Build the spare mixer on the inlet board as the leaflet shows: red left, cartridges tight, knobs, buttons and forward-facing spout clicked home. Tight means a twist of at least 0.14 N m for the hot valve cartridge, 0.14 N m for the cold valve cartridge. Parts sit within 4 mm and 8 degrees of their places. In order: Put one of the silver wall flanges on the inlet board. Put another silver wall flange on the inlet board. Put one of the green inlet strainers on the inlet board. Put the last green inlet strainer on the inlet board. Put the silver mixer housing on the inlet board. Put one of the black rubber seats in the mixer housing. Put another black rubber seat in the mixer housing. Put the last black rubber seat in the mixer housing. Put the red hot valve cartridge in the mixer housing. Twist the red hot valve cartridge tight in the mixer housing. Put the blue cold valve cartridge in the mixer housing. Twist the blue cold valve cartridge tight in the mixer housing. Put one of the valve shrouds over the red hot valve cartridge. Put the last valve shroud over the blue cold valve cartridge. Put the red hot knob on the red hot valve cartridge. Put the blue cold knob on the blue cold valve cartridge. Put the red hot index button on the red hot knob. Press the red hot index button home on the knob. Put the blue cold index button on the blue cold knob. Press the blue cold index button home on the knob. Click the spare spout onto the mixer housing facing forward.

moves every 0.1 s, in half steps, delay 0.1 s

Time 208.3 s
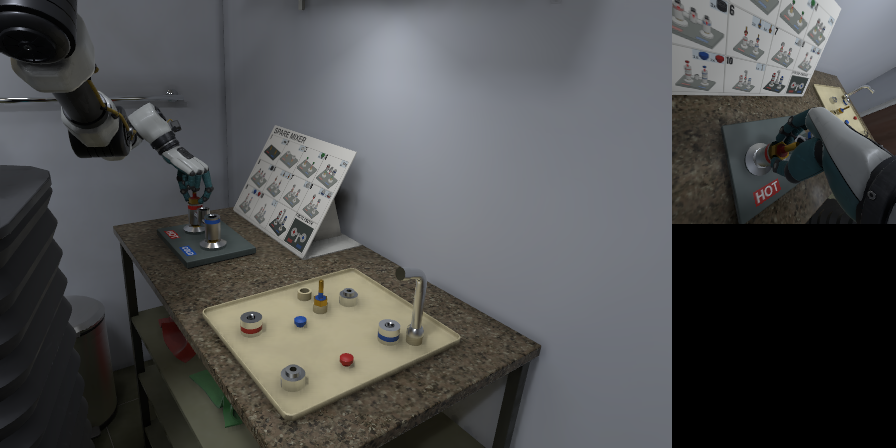C522 R413608550500600499599500487027t516525624i524566625m507568625r491541557l478542552e393553473

R499496494500418500500i499506500m500505500l501499503
R501494496500404500500t499499500r500499505l501498504
R498496498500390500500m500499500r500500504
R498498498502380498500l500499503
R498496498502378500500r500500502
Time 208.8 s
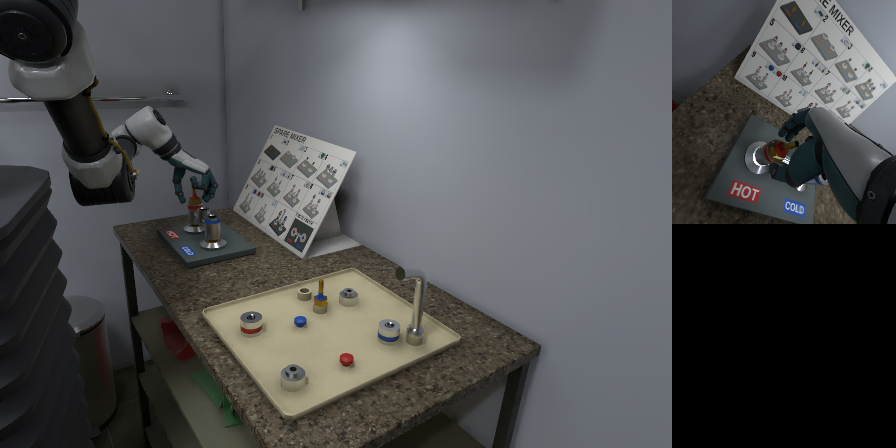C522 R413608550500600499580501560044t515517624i523576625m507577625r490540564l479539558e401571455

R500496498502380500500
R500494498502382500500
R498496498500388502500
R498496498500392502500
R498496500500394502500
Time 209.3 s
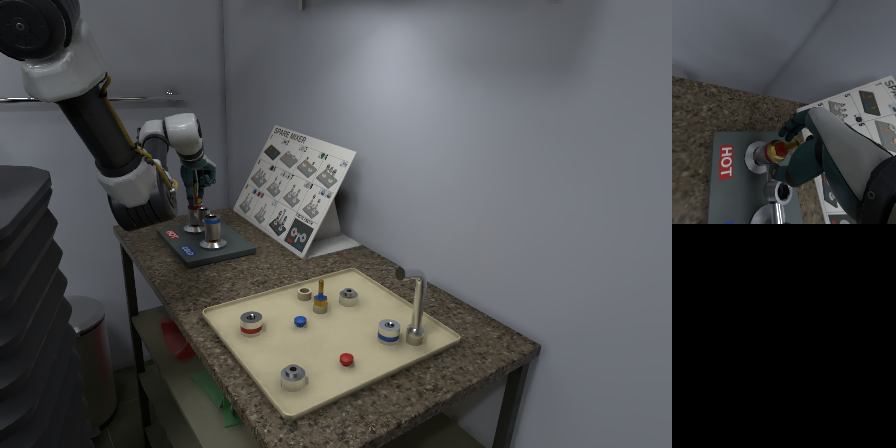C522 R413608549501600499487501599044t515517624i523576625m507576625r490540566l478539559e423574448

R500494498500398502500
R500494498500400502500t500505500i500496500m500495500
R500494498500408502500
R498494500499420504500i500496500m500495500
R498494498498440502500t500504500i500496500m500495500
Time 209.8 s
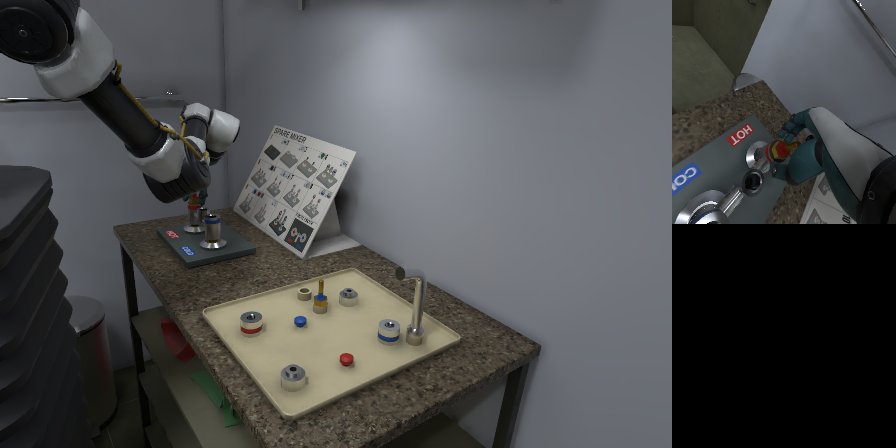C522 R413608549501600500410501544036t515521624i523573625m507571625r490540566l478539559e431560464

R498494498498462500500m500495500
R499494496500482500500t500504500i500497500m500495500
Rt500504500i500497500m500499499
Rt500504500i500497500
Rt500504500i500497500m500501500
